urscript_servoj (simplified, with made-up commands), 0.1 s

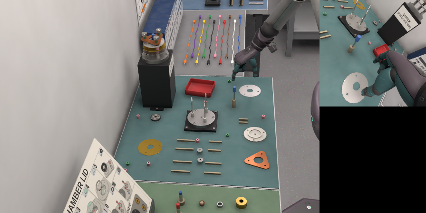R joints 57 42 5 104 56 40 -124, 419 -286 84, 0 0 -100, 91 40 0, 56, tips 15 -1 125, 15 95 126, 6 44 74, -10 40 66, -21 39 59. Torso joints 754. Base. Camera 308 1378 1180, 23 -77 -60, -97 -23 -8
servoj([0.9930, 0.7334, 0.0874, 1.8077, 0.9860, 0.7040, -2.1566])
rq_move(107)
set_thumb([0.015, -0.001, 0.125])
set_index([0.015, 0.095, 0.126])
set_middle([0.006, 0.044, 0.074])
set_ring([-0.010, 0.040, 0.066])
set_little([-0.021, 0.039, 0.059])
set_torso([0.754])
set_base([0.000, 0.000, 0.0000])

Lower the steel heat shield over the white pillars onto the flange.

servoj([1.0145, 0.8025, 0.1133, 1.7996, 1.0195, 0.6582, -2.2236])
rq_move(141)
set_thumb([0.015, 0.008, 0.118])
set_index([0.015, 0.084, 0.118])
set_ring([-0.010, 0.041, 0.065])
set_little([-0.021, 0.040, 0.060])
